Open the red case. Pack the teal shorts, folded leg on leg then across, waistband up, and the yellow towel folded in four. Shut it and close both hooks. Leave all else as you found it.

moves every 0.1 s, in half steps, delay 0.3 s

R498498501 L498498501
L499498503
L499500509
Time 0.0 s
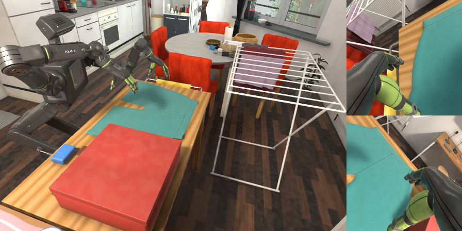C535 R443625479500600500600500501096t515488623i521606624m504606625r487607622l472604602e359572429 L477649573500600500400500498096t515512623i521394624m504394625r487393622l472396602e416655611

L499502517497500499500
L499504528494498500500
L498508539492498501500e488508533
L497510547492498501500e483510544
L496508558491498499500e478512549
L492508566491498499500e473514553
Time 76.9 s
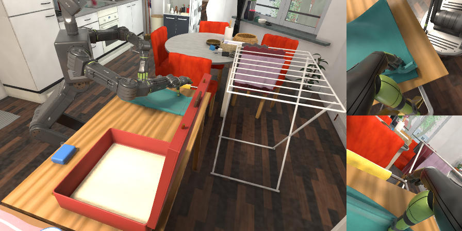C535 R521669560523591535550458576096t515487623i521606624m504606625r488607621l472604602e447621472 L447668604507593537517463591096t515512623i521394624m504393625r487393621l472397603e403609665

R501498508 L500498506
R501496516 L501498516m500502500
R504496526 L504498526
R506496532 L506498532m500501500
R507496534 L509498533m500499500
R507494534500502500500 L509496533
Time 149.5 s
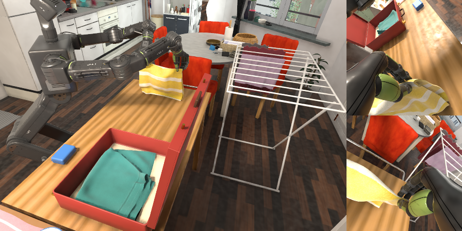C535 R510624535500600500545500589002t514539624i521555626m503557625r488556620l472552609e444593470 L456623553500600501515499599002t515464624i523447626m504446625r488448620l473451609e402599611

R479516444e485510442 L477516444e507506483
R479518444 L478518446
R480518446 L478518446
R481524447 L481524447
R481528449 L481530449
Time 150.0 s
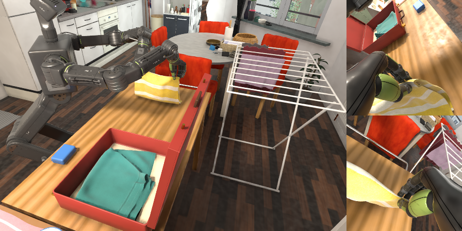C535 R506629521500600500545500589002t514539624i521555626m503557625r488556620l472552609e441598453 L451628539500600501515499599002t515464624i523447626m504446625r488448620l473451609e404602608

R483530449 L481530449
R482530451 L480530452
R483534455 L481536456
R484540459 L484540459
R485544461 L484542459e502514480
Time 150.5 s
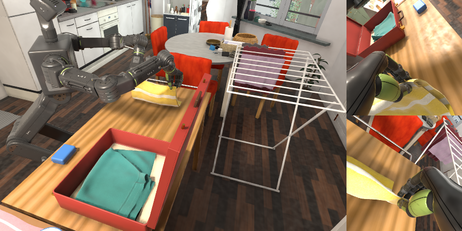C535 R501637505500600500545500589002t514539624i521555626m503557625r488556620l472552609e436603438 L446636523500600500515500599002t515464624i523447626m504446625r488448620l473451609e406606602

R485544461 L485544461e505496482
R485544461 L485544461e503488484
R486546465 L486546465499500498500e504498480
R487546466 L487546466e503510478
R487550468 L485550467
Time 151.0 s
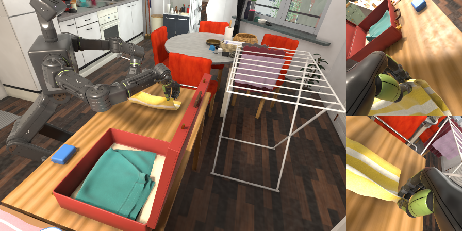C535 R498648494500600500545500589002t514539624i521555626m503557625r488556620l472552609e429607428 L443647513500600500515500599002t515464624i523447626m504446625r488448620l473451609e407609596

R487552468e481514481 L486550469
R489548468e484506484 L487550468
R488550470 L488552470
R489550472 L489552472
R491542480 L489540480e496536476
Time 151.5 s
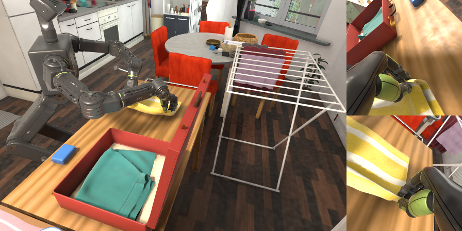C535 R495663484500600500545500590002t514539624i521555626m503557625r488556620l472552609e424612422 L440662502500600500515500599002t515464624i523447626m504446625r488449620l473451609e408613591

R493530485 L491530486e496528482
R494514494500500500500 L496514495
L497502499
hold
hold
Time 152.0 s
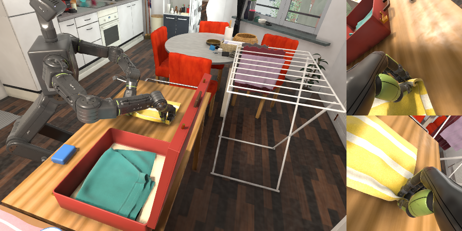C535 R493674478500600500545500590002t514539624i521555626m503557625r488556620l472552609e420615419 L438673496500600500515500599002t515463624i523447626m504446625r488449620l473451609e407621585

hold
R498498501
R501498502
hold
hold
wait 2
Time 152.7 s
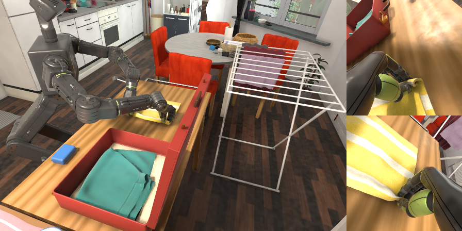C535 R493674478500600500545500590002t514539624i521555626m503557625r488556620l472552609e420615419 L438673496500600500515500599002t515463624i523447626m504446626r488449620l473451609e407621584

R497496497t503517493i499490496m501497498r500503501l499502501 L497498497t502481493i497511496m500504498r500497501l499497501
R496494493t502499499i500506500m500510501r499512502l497513503 L496496493t500499499i498494500m499490501r500489502l498487503
R495490491t501477501i500520500m500521501r499525502l498526502 L495490491t500521501i500474501m499477501r499471502l498474502
R494482489t501469501i500523500m500524500r500521501l502530499 L494484489t500529500i500474499m500474499r500470500l501468499
R494468489t500473500i500523499m500518499l503521497 L494470489t500527500i499481498m500482499l502476497
R495454491t500488499r500508499 L496456493t500513499i499489498m500490499
R497444497t500496500m500504500r500505499l501504499 L497444497t500504500
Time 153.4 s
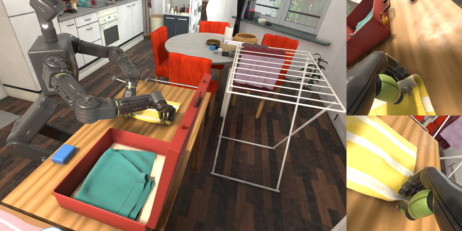C535 R493673476500600500545500589028t515527624i521568626m504572626r487575623l469572612e420615418 L438672494500600500515500599029t515474625i522430628m504429627r487428623l470430612e407620583

R496440499i500502500 L497438499
R496446501 L496446501t500499500
R498458501 L498460501
R498476501t500501500 L498478501
hold
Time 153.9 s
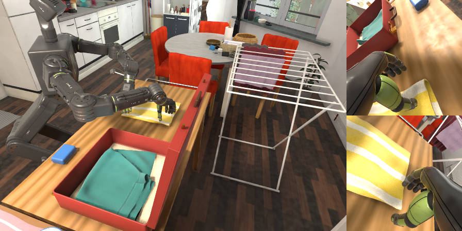C535 R492661474500600500545500590063t515507624i521586625m504586625r488586622l472588609e418611416 L437660493500600500515500599063t515493625i521415625m504415625r488414621l472412609e408615582

hold
hold
R493500504500506500500t500497500i500502500m500503500r500503500l500502499 L506500511500494500500t500503500i500497500m500497500r500497500l501499500e500494506
R485502507500514500500 L518502522500486500500e501490515
R478504511500524500500 L530504532500478500500e498494526
R473506515500530500500l501500500e479490482 L536506539500472500500l499499500
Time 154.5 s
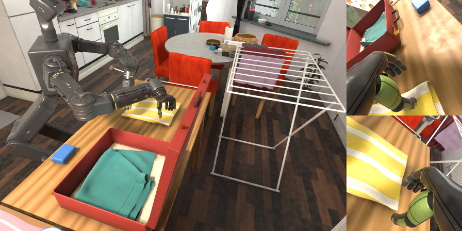C535 R492657474500600500545500589063t515508624i521586625m504586625r488586622l472588609e419610416 L437656493500600500515500599062t515492624i521414625m504415625r488414621l472412609e409612582

R471508516500530500500l500499501 L539508542500468500500
R472506518499530498500 L542506543499468498500l499499500
R470508516500532500500l500501500 L542508543499468498500
R471508516500532500500 L540508544500468500500
R471508516500532500500 L540508544500468500500
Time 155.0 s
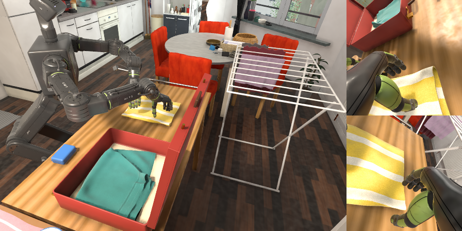C535 R486659478500600500565500576068t515505624i521588625m504588625r488589622l473590609e414608412 L446658502500600500491500600067t515494624i521412625m504412625r488412621l472410609e408610590

R471508516500532500500 L542506543500468500500
R471506516500532500500 L542506543500468500500
R471506516500532500500 L539506542499470498500
R471506516500532500500 L539508542499470498500
R472508518500532500500 L540508544502468499500e499490509
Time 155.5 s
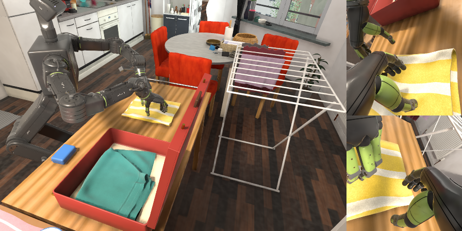C535 R479662482500600500584500554068t515505624i521588625m504588625r488589622l473591609e411608410 L458661513499600500461500592067t515494624i521412625m504412625r488411621l472410609e407610597

R472508518500532500500 L541506541500468500500e498490507
R471506516500532500500 L541506541500468500500e501494502
R471506516500532500500 L542508543499468498500e499494504
R473508515500530500500 L539508542501470497500e499496503
R477506514500524500500 L530504534502476499500
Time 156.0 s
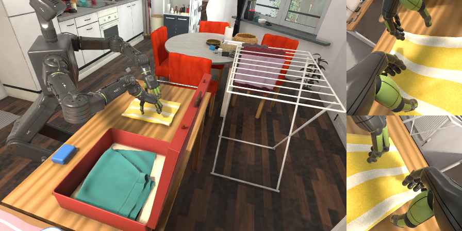C535 R472664486500600500596500527068t515505624i521588625m504588625r488589622l473591609e412609411 L470663524500600500436500577067t515494624i521412625m504412625r488411621l472410609e406609601

R482502510500518500500 L520502523500482500500
L510500511
L502498506
R496498501500500500500
hold
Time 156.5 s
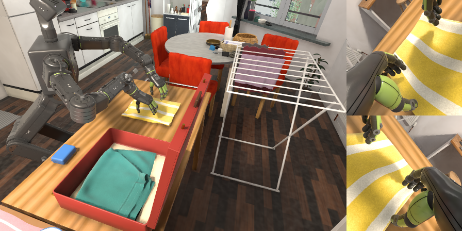C535 R467666489500600500600500506068t515505624i521588625m504588625r488589622l473591609e417612415 L478665533500600500421500561067t515494624i521412625m504412625r488411621l472410609e406608601

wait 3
R499502503 L497502499
R499506503 L497508497
R499512503 L496514495
R498516501 L496516493
R498518501 L496518493
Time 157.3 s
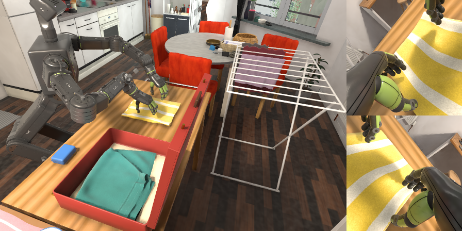C535 R467667489500600500600500505068t515505624i521588625m504588625r488589622l473591609e417612415 L479665533500600500421500561067t515494624i521412625m504412625r488411621l472410609e406608602

R499520503 L494518496
R499520503 L495518497
R499518503 L497518499
R498514501 L498516501
R498510501 L496510501
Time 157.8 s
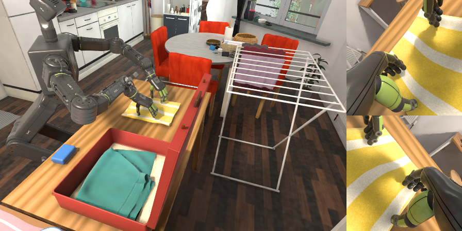C535 R467672489500600500600500505068t515505624i521588625m504588625r488589622l473591609e417614416 L478670531500600500421500561067t515494624i521412625m504412625r488411621l472410609e406611600

L496506501
hold
Lm501500500
R498500501m501499500 Lt501500500
Rt500505500i500494500m500495500r500495500l500495500 Lt501495500i500506500m500505500r500505500l500504500
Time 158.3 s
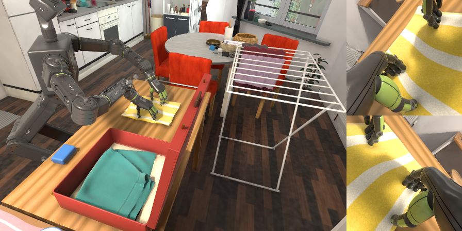C535 R467675489500600500600500505068t515505624i521588625m504589625r488589622l473591609e417616416 L478674531500600500421501561068t515495624i521412625m504412625r488411621l472410609e406613599

Lt500495500
R498502501i500494500m500495500r500495500l500495500 L496502501t500495500m500505500r500505500l500504500
Rt500504500i500495500m500495500r500495500l500495500 Lt500495500i500505500m500505500r500505500l500505500
Rt500505500i500495500m500495500r500495500l500494500 Lt500495500i500505500m500505500r500505500l500505500
Ri500495500m500495500r500495500l500495500 Lt500495500i500505500m500505500r500505500l500505500
Rt500505500i500495500m500495500r500495500l500495500 Lt500495500i500505500m500505500r500505500l500505500
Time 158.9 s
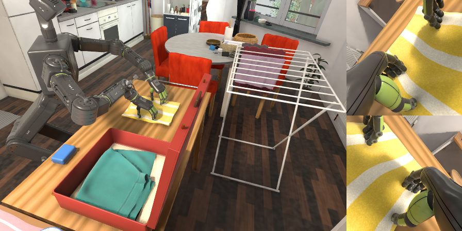C535 R467675489500600500600500505060t515508624i521583625m504584625r488583622l473584609e417616416 L478674531500600500421500561061t515492624i521416625m504416625r488417621l472415609e406613599

Rt500505500i500495500m500495500r500495500l500495500 Lt501495500i500505500m500505500r500505500l500505500
Rt500505500i500495500m500495500r500495500l500495500 Lt501495500i500505500m500505500r500505500l500505500
Rt500505500i500495500m500495500r500495500l500495500 Lt501500500i500505500m500505500r500504500l500505500
Rt500505500i500495500m500495500r500495500l500495500 Li500505500m500505500r500504500l500505500
Rt500505500i499495500m500495500r500495500l500495500 Li500505500m500505500r500504500l500505500
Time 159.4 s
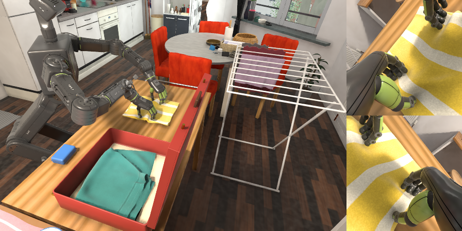C535 R467675489500600500600500505049t515513624i521577625m504577625r488575622l473575609e417616416 L478674531500600500421501561050t515487624i521422625m504423625r488425621l473424609e406613599

Rt501505500i499495500m500495500r500495500l500495500 Lt500501500i500505500m500505500r500504500l500505500
Rt501506500i500494500m500495500r500495500l500495500 Li500506500m500505500r500504500l500505500
Rt500506500i500494500m500495500r500495500l500495500 Li499506500m500505500r500504500l500505500
Rt500506500i500494500m500495500r500495500l500495500 Li499506500m500505500r500504500l500505500
Rt500506500i500493500m500495500r500495500l500495500 Li499507500m500505500r500504500l500505500
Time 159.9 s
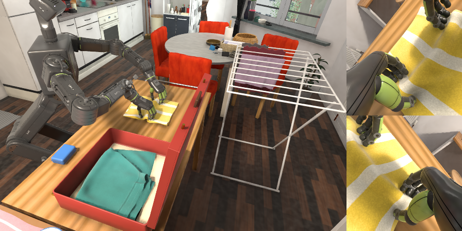C535 R467675489500600500600500505038t515518625i521571626m504570625r488567622l473567609e417616416 L478674531500600499421501561044t515487624i522427626m504429625r488432621l473432609e406613599

Rt500507500i500493500m500495500r500495500l500495500 Li500507499m500506499r500504500l500505500
Rt500507500i500492500m500495500r500495500l500495500 L497504505i500508499m500506499r500504500l500505500
Rt500507500i499491499m500494500r500495500l500495500 Li500508499m500505500r499504500l500505500
Rt500508500i499490499m500494500r500494500l500495500 Lm500505500r499504500l500505500
Rt500509499i500490498m500494499r500494500l500495500 Li500507499m500505500r500504500l500505500
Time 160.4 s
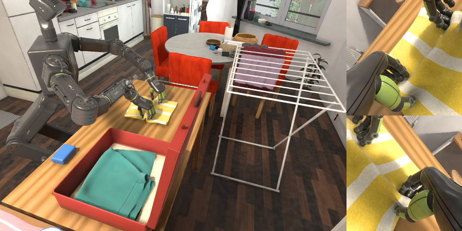C535 R467675489500600500600500505024t515525625i522564627m504564626r488560622l472559609e417616416 L478674530500600499421501561037t514488624i521435626m504435625r488438621l473440609e406613599

Rt500510499i500490498m500493499r500494499l500495500 Li500506500m500505500r500505500l500505500
Rt500504499i500496499m500493499r500493499l500496500 Li499506500m500505500r500505500l500505500
Rm500493499r500494499 Li499507499m500506499r500505500l500504500
Rt500509498i499494498m500498499r500496500 Li499508499m500506499r500505500
Rt500514497i499492498m500498498 Li500508499m500506500r500505500
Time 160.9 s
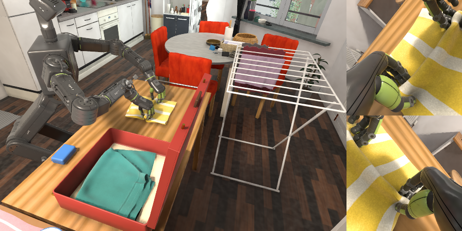C535 R467675489501600500600499505012t515529626i522556627m504557626r487552622l472551609e417616416 L478674530500600499421501561031t514488624i522441626m504442626r487445622l473448609e406613599

Rt500518496i499490497m500497498 Li500508498m500505500r500504500
Rt501518495m500496498 Lm500506499
Ri499490496m500495498r501498499 Lt501490500i499504499m500501499
Lt501485499i499504499m500502499
Lt501481498i499507497m500503498
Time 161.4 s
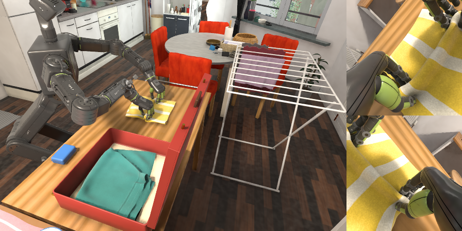C535 R467675489501600500600499505009t516532626i522555627m504556626r487549623l472549609e417616416 L478673530500600499421501561023t514488624i521450625m504449626r487452622l473451609e406613599

Lt501484498i499508497m500505499
Lt500486498m500505499
Li500505498m500505499
Lt500486498
Lm500505498
Rt501520494i498487496m500494498 Lt501482496i499508497m501506498
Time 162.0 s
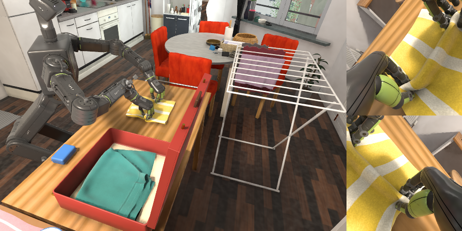C535 R467675489501600500600499505008t516532625i522555627m504556626r487549623l472549609e417616416 L478674530500600499421500561009t516477624i520453624m504451626r487453622l473451609e406613599

Rt502531487i498481492m500491496 Lt502470490i498514493m501509495
Rt504542479i497475488m501488494 Lt504459483i497520489m501512493
Rt504543478m501488494
Rt503542478i493478489 Lt504461483
Ri495476488
R497502497t504541478i496474488m501488494 L499502504t503461483
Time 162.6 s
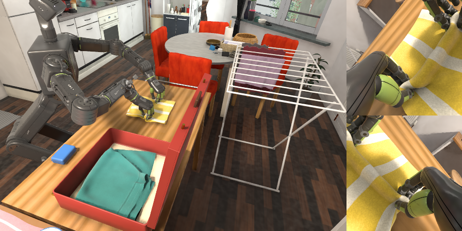C535 R467675489501600500600499505005t517534625i525553626m504555625r487549623l472549609e417616416 L478674530500600500421500561005t516473624i521452625m505453625r487452622l473451609e406613599

R497500497 L499500504
R497496499 L500496506
R497492499 L500492506
R497488499 L499486504
R497480497 L499480504i497522488
R497474499e501484497 L499474504
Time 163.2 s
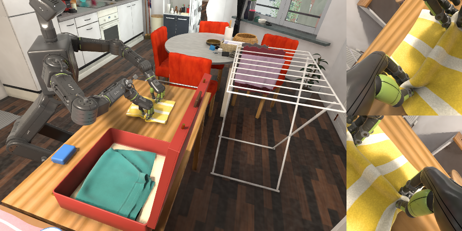C535 R467675490500600500600500505004t516535625i523554627m504554625r487549622l472549609e417615416 L478673530500600500421500561005t516472624i521452625m505453626r487452622l473451609e406613599

R497470499 L497470505e503480501
R496468499 L497466505
R496466499 L499464503
R497466499 L499464504
R498466501 L499464504
